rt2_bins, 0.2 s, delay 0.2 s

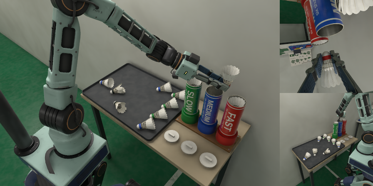R 478 -387 309, 28 -86 -42, 95 32 -1, 25. Camera -214 -517 845, 60 46 -66, 56 -82 -6

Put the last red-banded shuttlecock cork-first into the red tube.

0 128 117 117 128 128 128 216
